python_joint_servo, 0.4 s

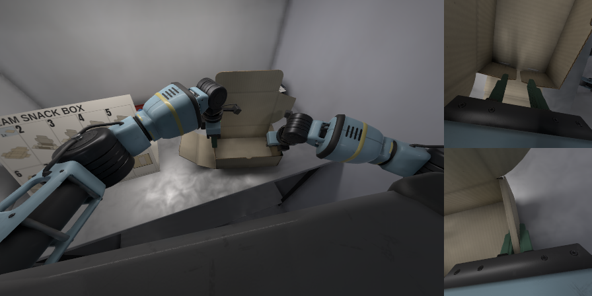R joints 74 57 -68 112 45 -75 63, 519 -309 39, 42 -6 -90, -14 -99 1, 9. L joints 98 -5 -79 57 71 -92 -38, 551 -58 89, 0 0 -100, -99 14 0, 41. Torso joints 440. Base. Head -11 53. Camera 167 -14 544, 59 -12 -80, -19 -98 0
right.servo_j([1.293, 0.999, -1.193, 1.951, 0.779, -1.301, 1.100])
right.gripper.move(0.009)
left.servo_j([1.711, -0.085, -1.383, 0.991, 1.242, -1.597, -0.665])
left.gripper.move(0.041)
torso.move(0.440)
base.move(0.000, 0.000, 0.000)
head.move(-0.192, 0.923)

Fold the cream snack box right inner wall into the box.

right.servo_j([1.269, 0.991, -1.198, 1.929, 0.760, -1.267, 1.102])
right.gripper.move(0.024)
left.servo_j([1.704, -0.087, -1.387, 0.980, 1.241, -1.591, -0.669])
left.gripper.move(0.042)
